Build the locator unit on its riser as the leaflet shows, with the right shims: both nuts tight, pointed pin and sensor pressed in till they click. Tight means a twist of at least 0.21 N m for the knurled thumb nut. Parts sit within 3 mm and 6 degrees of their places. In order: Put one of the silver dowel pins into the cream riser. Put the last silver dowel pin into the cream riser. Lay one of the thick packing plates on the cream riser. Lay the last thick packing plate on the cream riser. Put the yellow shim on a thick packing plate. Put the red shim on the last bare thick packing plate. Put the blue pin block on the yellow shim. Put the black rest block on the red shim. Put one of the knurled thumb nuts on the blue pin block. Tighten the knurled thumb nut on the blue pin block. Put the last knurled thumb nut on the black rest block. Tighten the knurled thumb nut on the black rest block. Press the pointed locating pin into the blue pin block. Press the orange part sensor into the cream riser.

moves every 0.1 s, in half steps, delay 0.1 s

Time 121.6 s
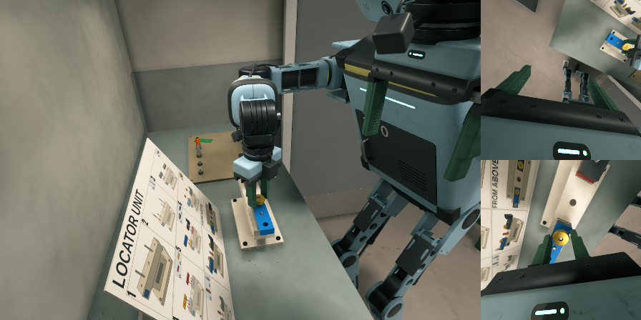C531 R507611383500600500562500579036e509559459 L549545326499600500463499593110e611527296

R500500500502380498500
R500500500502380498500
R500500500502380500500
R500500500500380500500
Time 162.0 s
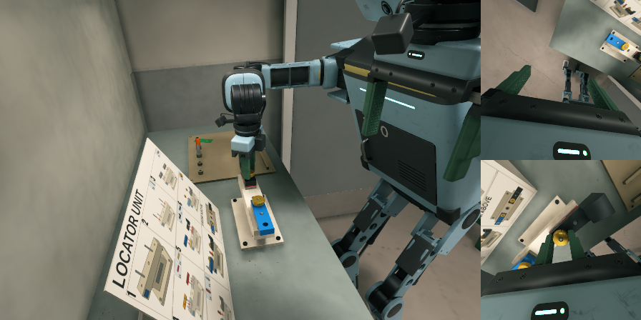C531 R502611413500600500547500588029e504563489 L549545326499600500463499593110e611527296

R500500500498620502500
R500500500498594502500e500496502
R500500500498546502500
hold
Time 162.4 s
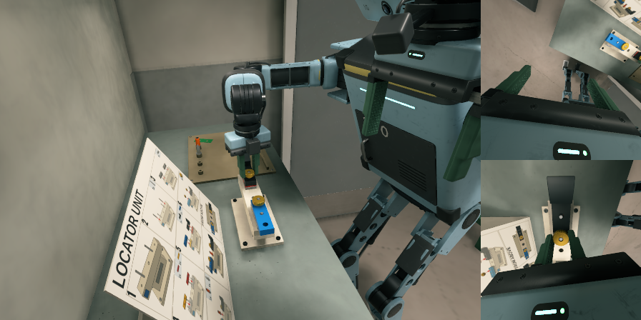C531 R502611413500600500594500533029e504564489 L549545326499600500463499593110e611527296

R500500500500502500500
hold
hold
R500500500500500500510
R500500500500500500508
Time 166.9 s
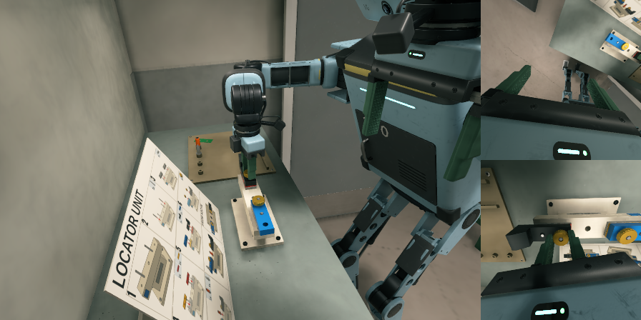C531 R502611413500600500524500403029e504562489 L549545326499600500463499593110e611527296

R500500500498620502500
R500500500498620502500e500496502
R500500500498620502500
R500500500498620502500
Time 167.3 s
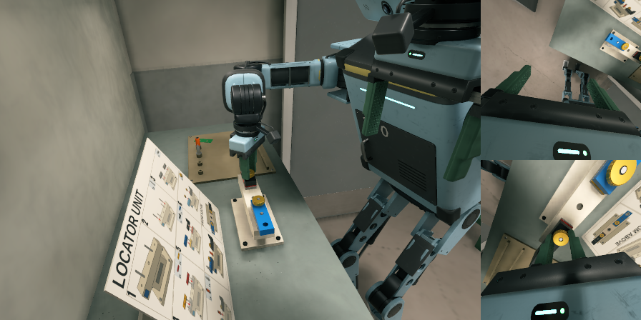C531 R502611413500600500440500420029e504563489 L549545326499600500463499593110e611527296

R500500500498620502500
R500500500500620502500
R500500500500620504500
R500500500500620504500e500496502
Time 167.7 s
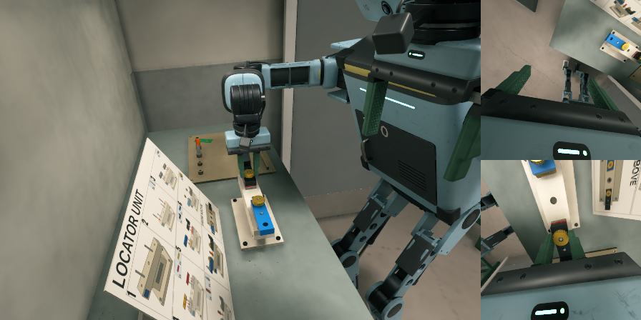C531 R502611413501600500400501496029e504563489 L549545326499600500463499593110e611527296

R500500502500620502500
R500500502500620502500
R500500500500620502500
R500500500500620502500
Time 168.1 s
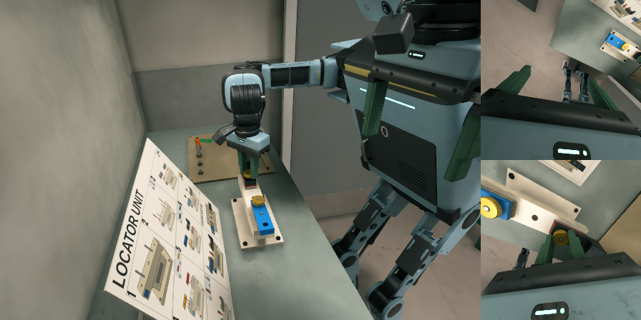C531 R502611413501600499433501575029e504563489 L549545326499600500463499593110e611527296

R500500500500620502500
R500500500500620502500e500496500
R500500500500620502500
R500500500500620502500
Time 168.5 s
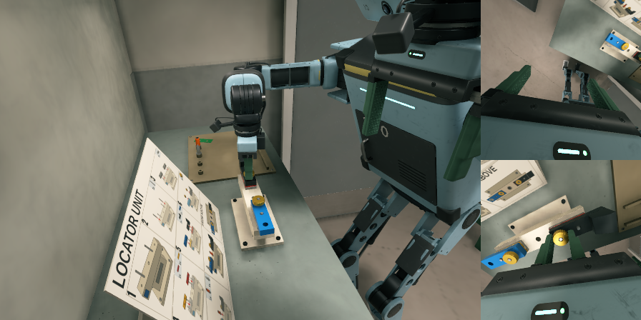C531 R502611413500600500515500599029e504564489 L549545326499600500463499593110e611527296

R500500500500620502500
R500500500500620502500
R500500500498594502500
R500500500498548502500
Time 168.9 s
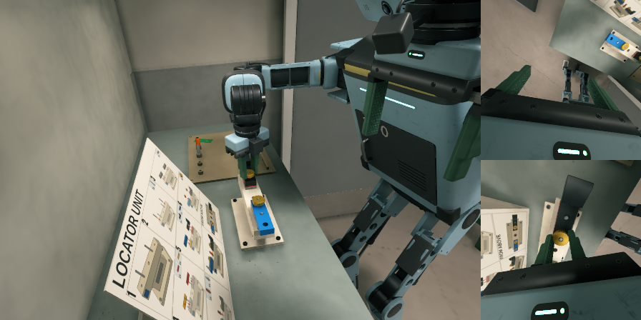C531 R502611413500600500586499551029e504564489 L549545326499600500463499593110e611527296

hold
hold
R500500500500500502510
R500500500500500502508
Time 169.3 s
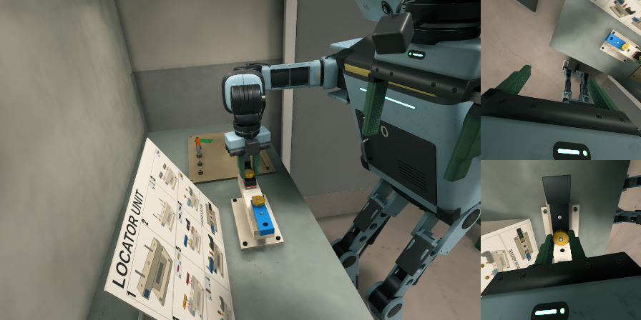C531 R502611413501600500595500532029e505564489 L549545326499600500463499593110e611527296

hold
hold
R500500500500492500500
R500500500500450500500
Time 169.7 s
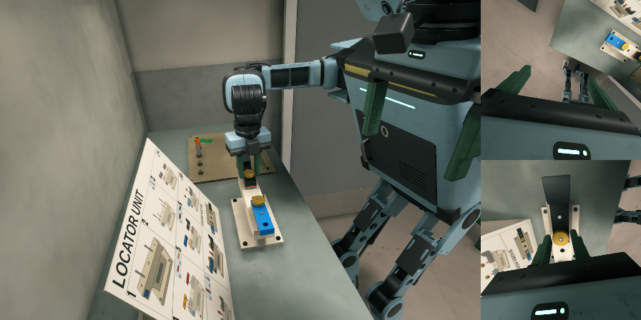C531 R502611413500600500595500531037e505564489 L549545326499600500463499593110e611527296

R500500500502406498500e500492500
R500500500502384498500
R500498500500380498500
R500500500500380498500
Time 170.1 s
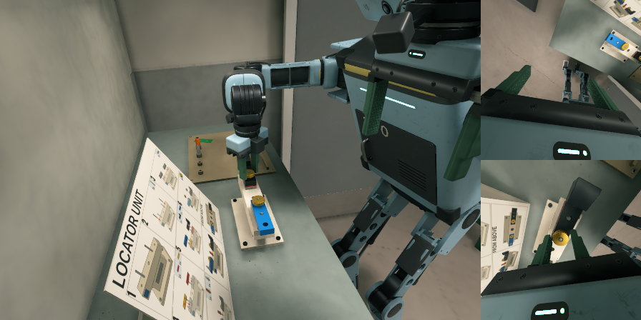C531 R502611413500600500563500578037e505563489 L549545326499600500463499593110e611527296

R500500500500380500500
R500500500500380500500
R500500500502380498500
R500500500502380498500e500492500
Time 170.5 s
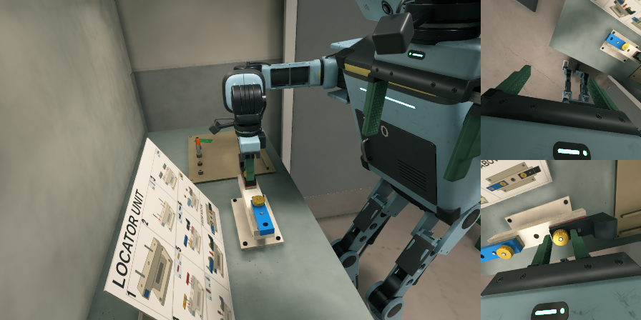C531 R502611413500600500480500598037e505564489 L549545326499600500463499593110e611527296

R500500500500380500500
R500500500500380500500
R500500500502380498500
R500500500502380498500
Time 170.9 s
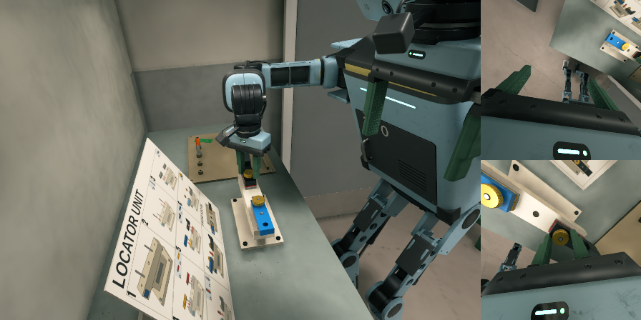C531 R502611413500600500411500546037e505563489 L549545326499600500463499593110e611527296

R500500500500380498500
R500500500500380498500
R500500500500380498500
R500500500500380498500e500494500
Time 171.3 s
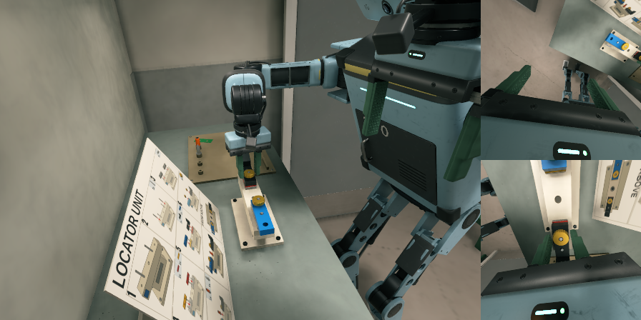C531 R502611413500600500408500460037e505563489 L549545326499600500463499593110e611527296

R500500500502382500500
R500500500502380500500
R500500500502380498500
R500500500500380498500
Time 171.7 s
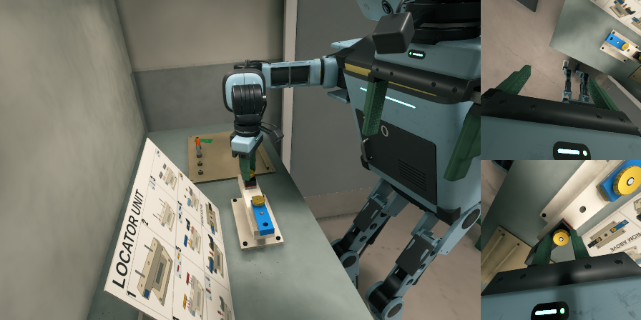C531 R502611413500600500473500404037e505562489 L549545326499600500463499593110e611527296

R500500500500382498500
R500500500502380498500
R500500500502380498500
R500500500500380498500e500492502
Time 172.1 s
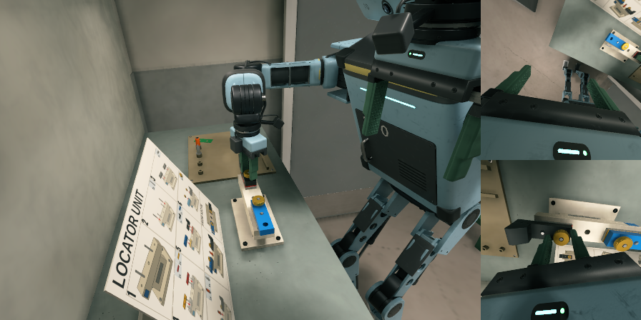C531 R502611413500600500558500418037e505563489 L549545326499600500463499593110e611527296

R500500500500388498464
R500500500500430500500
R500500500500474500500
hold
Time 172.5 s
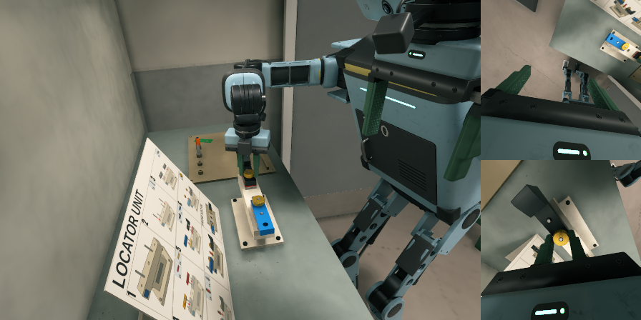C531 R502611413500600500598500478029e505562489 L549545326499600500463499593110e611527296

R500500500500508500500
R500500500500550502500
R500500500500594502500
R500502500500616502500
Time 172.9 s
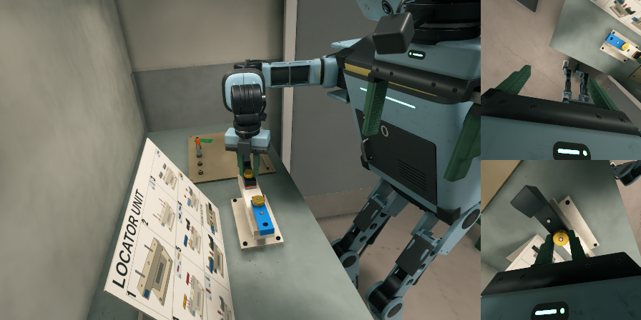C531 R502611413500600500594500466029e505562489 L549545326499600500463499593110e611527296

R500502500500618502500
R500502500500620502500
R500502500500620502500e500496500
R500502500500620502500
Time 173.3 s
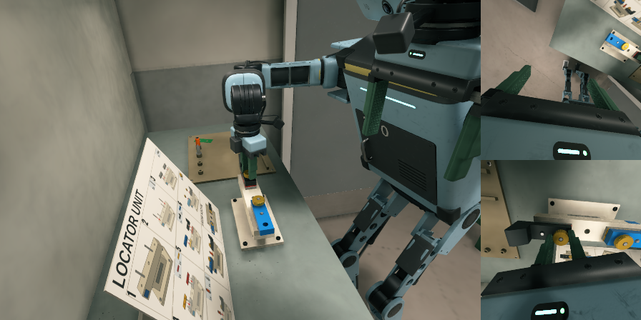C531 R502611413500600500535500406029e505563489 L549545326499600500463499593110e611527296

R500502500500620502500
R500502500500620502500
R500500500498620502500
R500500500498620502500
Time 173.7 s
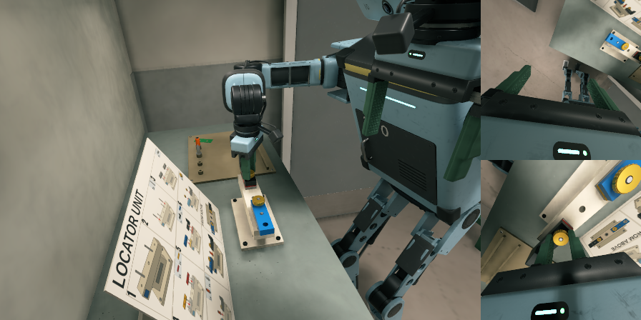C531 R502611413500600500450500413029e505563489 L549545326499600500463499593110e611527296

R500500500498620502500e500498502
R500500500498622502500
R500500500500620504500
R500500502500620504500
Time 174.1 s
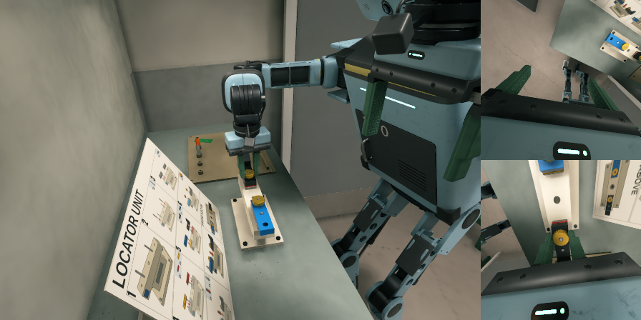C531 R502611413501600500401501485029e505563489 L549545326499600500463499593110e611527296

R500500502500620502500
R500500500500618502500
R500500500500620502500e500496500
R500500500500620502500
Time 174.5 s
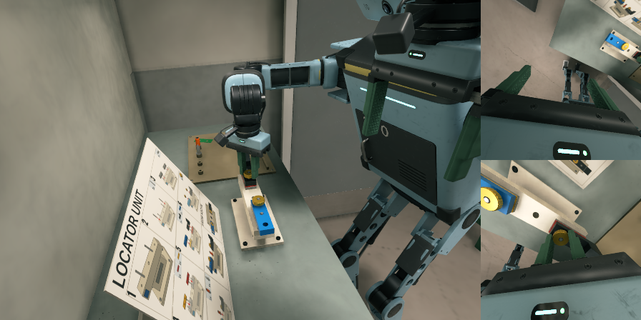C531 R502611413501600500426501567029e505564489 L549545326499600500463499593110e611527296

R500500500500620502500
R500500500500620502500
R500500500500618502500
R500500500500620502500
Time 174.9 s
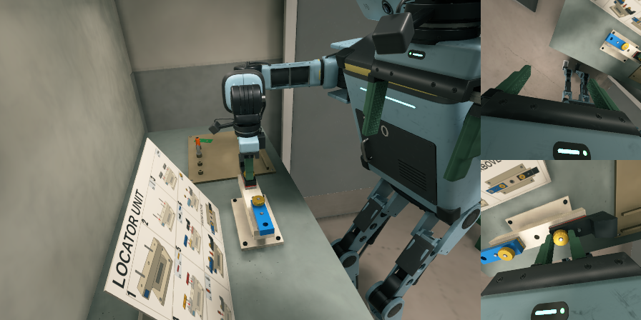C531 R502611413500600500505500600029e505564489 L549545326499600500463499593110e611527296

R500500500500622502500e500496502
R500500500498620502500
R500500500498610502500
R500500500500570502500
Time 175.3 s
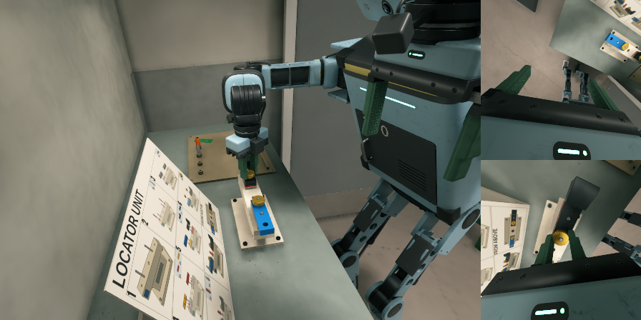C531 R502611413500600500581500559029e505564489 L549545326499600500463499593110e611527296

R500500500500526502500
hold
hold
R500500500500500502510
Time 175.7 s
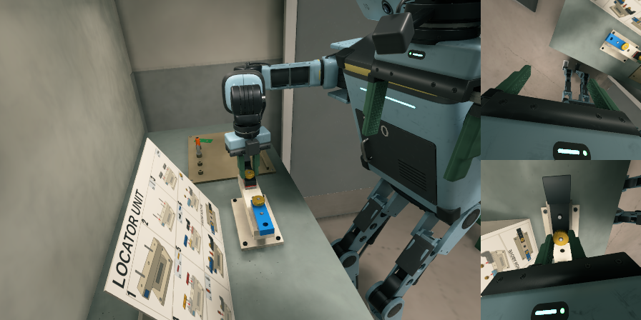C531 R502611413500600500595500532029e505564489 L549545326499600500463499593110e611527296

R500500500500500502507
hold
hold
R500500500500492500500
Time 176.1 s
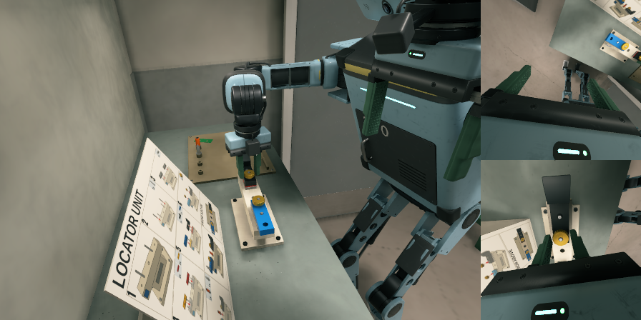C531 R502611413500600500595500532036e505564489 L549545326499600500463499593110e611527296

R500500500500452498500
R500500500500408498500
R500500500500386498500
R500500500500382500500
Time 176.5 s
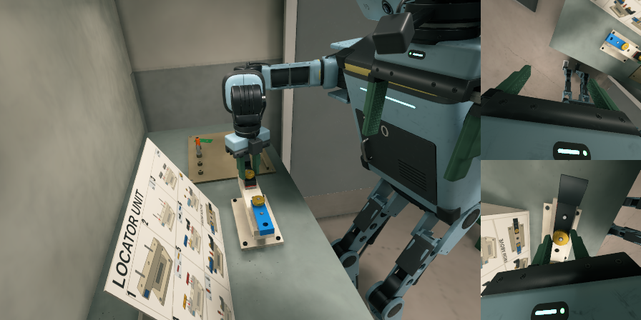C531 R502611413500600500579500562036e505564489 L549545326499600500463499593110e611527296

R500500500502382500500
R500500500502382500500e500492502
R500500500500380498500
R500500500500382498500
